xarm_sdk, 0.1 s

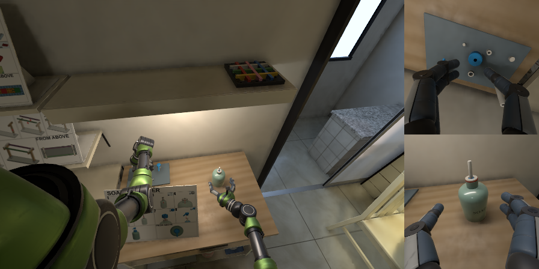R 586 100 112, 83 46 -31, 49 -87 0, 105, tips 0 -62 146, 12 61 147, -12 61 147. L 510 563 91, 7 -4 -100, -67 74 -8, 44, tips 0 31 146, 12 -30 147, -12 -30 147. Base. Camera 110 31 970, 66 25 -71, 36 -93 0
right.set_servo_cartesian([586.0, 100.2, 112.3, 179.9, -72.1, 29.1])
right.set_gripper_position(711)
right.move_thumb(0.0, -61.8, 145.8)
right.move_index(11.5, 60.7, 147.0)
right.move_middle(-11.5, 60.7, 147.0)
left.set_servo_cartesian([510.1, 562.9, 91.4, -175.6, 1.2, -138.1])
left.set_gripper_position(296)
left.move_thumb(0.0, 30.9, 145.7)
left.move_index(11.5, -29.9, 146.9)
left.move_middle(-11.5, -30.4, 146.9)
base.move(0.0, 0.0, 0.0)

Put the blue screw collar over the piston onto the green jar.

right.set_servo_cartesian([589.9, 102.1, 109.3, 179.8, -72.0, 28.8])
right.set_gripper_position(713)
right.move_thumb(0.0, -62.1, 145.7)
right.move_index(11.5, 61.5, 146.7)
right.move_middle(-11.5, 61.5, 146.7)
left.set_servo_cartesian([507.7, 568.6, 68.9, -179.7, -0.2, -145.6])
left.set_gripper_position(294)
left.move_thumb(0.0, 31.4, 146.2)
left.move_index(11.5, -28.9, 146.8)
left.move_middle(-11.5, -30.0, 146.8)
